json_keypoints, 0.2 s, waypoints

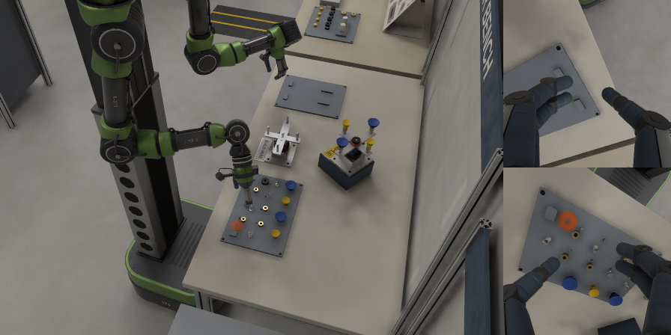R 358 -144 123, -1 1 -100, -60 80 2, 68, tips 0 -42 142, 12 43 144, -12 42 144. L 246 488 120, 0 0 -100, -89 46 0, 36, tips 0 27 145, 12 -26 147, -12 -26 146. Base. Camera 709 -1020 1374, -22 61 -76, 94 35 1
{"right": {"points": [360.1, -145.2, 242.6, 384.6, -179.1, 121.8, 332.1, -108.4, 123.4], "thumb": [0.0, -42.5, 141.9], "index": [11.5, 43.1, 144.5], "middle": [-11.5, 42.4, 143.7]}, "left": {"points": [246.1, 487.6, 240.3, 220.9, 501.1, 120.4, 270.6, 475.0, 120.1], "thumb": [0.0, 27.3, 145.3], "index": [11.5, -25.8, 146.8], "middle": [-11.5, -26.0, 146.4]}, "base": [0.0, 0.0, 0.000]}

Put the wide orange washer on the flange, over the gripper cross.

{"right": {"points": [357.0, -157.3, 235.2, 382.8, -182.1, 114.9, 330.0, -131.2, 115.5], "thumb": [0.0, -35.5, 134.9], "index": [11.5, 36.1, 138.5], "middle": [-11.5, 36.4, 138.8]}, "left": {"points": [246.2, 487.6, 240.3, 221.1, 501.0, 120.4, 270.4, 475.1, 120.1], "thumb": [0.0, 27.2, 145.3], "index": [11.5, -25.9, 146.7], "middle": [-11.5, -26.1, 146.4]}, "base": [0.1, -0.1, 0.000]}
